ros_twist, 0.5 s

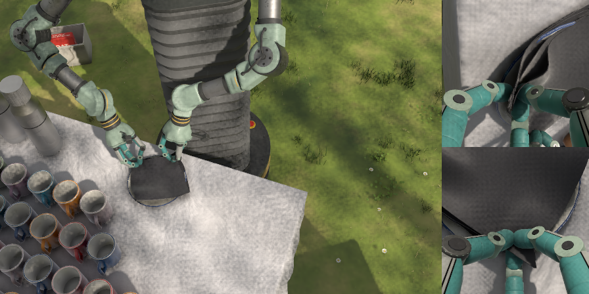R 373 -272 37, 46 30 -84, 13 -95 -27, 2, tips 0 -9 144, 7 2 143, -9 4 145. L 373 -153 37, 26 -31 -92, 96 20 20, 2, tips 0 9 143, 8 -6 144, -7 2 141. Camera 1193 -54 1278, -56 4 -83, 15 99 -5

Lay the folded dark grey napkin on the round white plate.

right_twist: {linear: {x: -0.012, y: -0.002, z: 0.009}, angular: {x: 0.02, y: -0.01, z: 0.04}}
right_gripper: {position: 0.029}
right_thumb: {thumb_x: 0.000, thumb_y: -0.046, thumb_z: 0.017}
right_index: {index_x: 0.052, index_y: 0.030, index_z: 0.025}
right_middle: {middle_x: -0.052, middle_y: 0.029, middle_z: 0.026}
left_twist: {linear: {x: -0.011, y: 0.000, z: 0.007}, angular: {x: -0.03, y: -0.01, z: -0.11}}
left_gripper: {position: 0.034}
left_thumb: {thumb_x: 0.000, thumb_y: 0.044, thumb_z: 0.016}
left_index: {index_x: 0.052, index_y: -0.029, index_z: 0.024}
left_middle: {middle_x: -0.048, middle_y: -0.034, middle_z: 0.023}
